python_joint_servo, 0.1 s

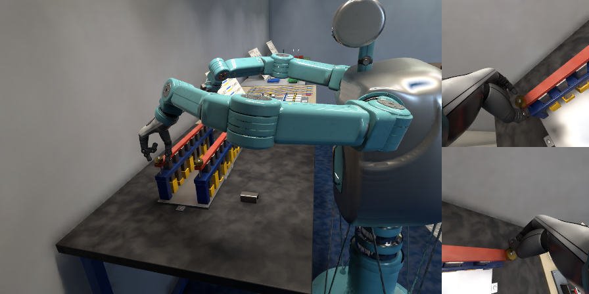R joints 113 24 -95 71 -117 85 -101, 684 -197 155, 1 0 -100, 85 -53 1, 0, tips 27 56 116, 17 52 124, 7 45 63. L joints 117 39 -100 80 -105 66 -131, 671 233 156, 0 0 -100, -100 -4 0, 28, tips 15 -17 124, 15 -76 125, 6 -44 74. Torso joints 227. Base. Camera 229 898 502, 31 -87 -39, -95 -30 -8
right.servo_j([1.974, 0.419, -1.661, 1.238, -2.037, 1.489, -1.757])
right.gripper.move(0.000)
right.move_thumb(0.027, 0.056, 0.116)
right.move_index(0.017, 0.052, 0.124)
right.move_middle(0.007, 0.045, 0.063)
left.servo_j([2.038, 0.673, -1.740, 1.403, -1.834, 1.146, -2.294])
left.gripper.move(0.028)
left.move_thumb(0.015, -0.017, 0.124)
left.move_index(0.015, -0.076, 0.125)
left.move_middle(0.006, -0.044, 0.074)
torso.move(0.227)
base.move(0.000, 0.000, 0.000)

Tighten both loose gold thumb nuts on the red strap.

right.servo_j([1.978, 0.440, -1.657, 1.285, -2.031, 1.490, -1.763])
right.move_thumb(0.020, 0.052, 0.117)
right.move_index(0.020, 0.037, 0.116)
right.move_middle(0.007, 0.045, 0.064)
left.servo_j([2.040, 0.677, -1.740, 1.411, -1.836, 1.148, -2.289])
